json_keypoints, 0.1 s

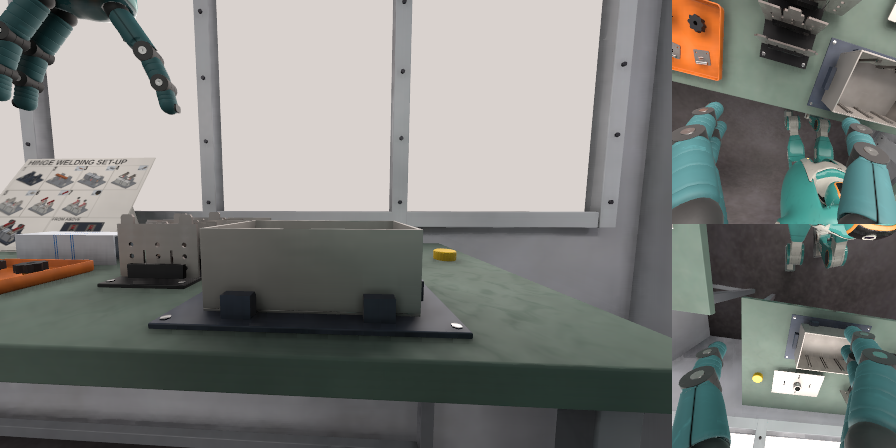R 321 -187 294, 0 0 -100, 0 100 0, 126, tips 0 -75 146, 12 74 147, -12 74 147. L 475 211 237, 0 0 -100, 0 -100 0, 126, tips 0 75 145, 12 -74 147, -12 -74 147. Base. Head -8 4. Camera 185 -13 116, 99 -15 -8, -15 -99 0
{"right": {"points": [320.8, -186.9, 414.4, 320.8, -260.1, 294.5, 320.9, -114.0, 294.4], "thumb": [0.0, -74.9, 145.6], "index": [11.5, 73.6, 146.7], "middle": [-11.5, 73.6, 146.7]}, "left": {"points": [474.6, 211.4, 356.6, 474.9, 138.1, 236.8, 474.7, 284.2, 236.5], "thumb": [0.0, 75.1, 145.4], "index": [11.5, -74.1, 146.5], "middle": [-11.5, -74.1, 146.5]}, "base": [0.0, 0.0, 0.000], "head": [-0.147, 0.078]}

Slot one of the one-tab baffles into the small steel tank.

{"right": {"points": [321.0, -187.5, 414.4, 321.0, -260.6, 294.4, 321.1, -114.5, 294.4]}, "left": {"points": [474.8, 210.9, 356.7, 475.0, 137.7, 236.8, 474.8, 283.8, 236.6]}, "base": [45.9, -23.5, -0.036]}
